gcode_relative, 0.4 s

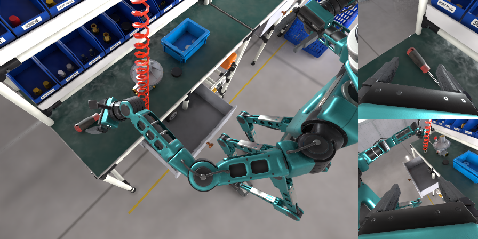R 310 -67 450, 29 81 -52, 93 -36 -4, 94. L 661 553 257, 64 46 -62, 58 -81 0, 94. Camera 244 586 944, 24 -32 -91, -74 -67 4

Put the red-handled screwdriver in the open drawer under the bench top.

T2 G91 G1 X2.6 Y-0.6 Z-0.5 A-0.3 B0.0 C1.1 S94.0
